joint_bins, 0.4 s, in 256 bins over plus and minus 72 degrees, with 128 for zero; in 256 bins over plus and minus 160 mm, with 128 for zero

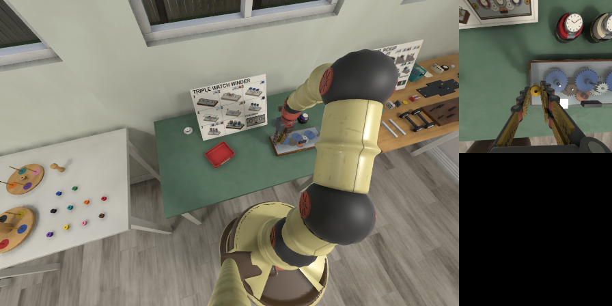R joints 15 12 38 95 0 34 156, 529 -135 78, 0 0 -100, 17 -99 0, 23. Torso joints 254. Base. Camera 42 183 887, 47 -4 -88, -9 -100 0

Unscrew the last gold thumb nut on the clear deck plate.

128 128 128 128 128 128 125 30 128 128 128 128
